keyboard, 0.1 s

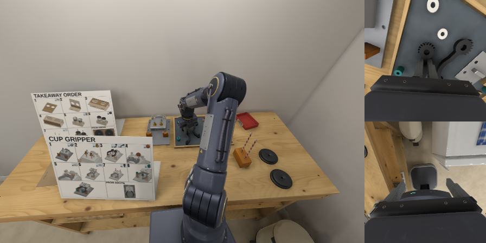R 405 433 -90, 0 100 0, 11 0 -99, 110. L 29 660 573, 0 100 0, 92 0 40, 10. Base. Head 84 45. Camera 687, 0 71 71, 100 0 0

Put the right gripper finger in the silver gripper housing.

L> r6 x10
